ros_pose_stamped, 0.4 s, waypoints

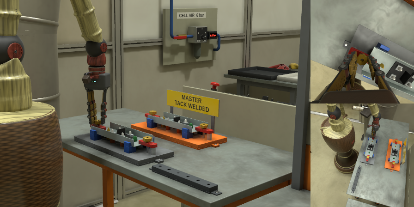R 404 167 81, 0 0 -100, 67 -74 0, 29. Base. Camera -264 -1592 530, 45 87 -20, 89 -46 0
pose: {position: {x: 0.4043, y: 0.1672, z: 0.0815}, orientation: {x: 0.933, y: 0.359, z: -0.003, w: 0.001}}
gripper: {position: 0.0287}
base: {forward: 0.0000, left: 0.0000, turn_left: 0.000}

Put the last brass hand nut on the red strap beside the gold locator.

pose: {position: {x: 0.4033, y: 0.1674, z: 0.0798}, orientation: {x: 0.996, y: -0.090, z: -0.004, w: 0.000}}
gripper: {position: 0.0206}
